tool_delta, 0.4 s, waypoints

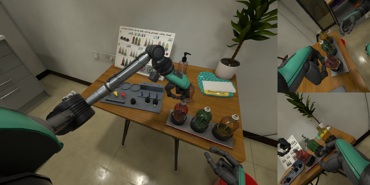R 236 485 159, -51 14 85, 86 0 51, 15, tips 15 32 124, 23 61 125, 6 62 125, -10 40 66, -22 39 60. L 139 397 351, 0 100 0, -96 0 27, 0, tips 17 -37 106, 19 -52 108, 7 -44 68, -10 -41 60, -21 -40 55. Base. Head 27 39. Camera 1303, -4 71 71, 100 5 0

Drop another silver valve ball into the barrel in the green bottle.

R500500500500500500501t500500500i500500500m500500499r500501500l500500500 L511407490t501497498i500501499m500500500r500500500l500500500 B500500500
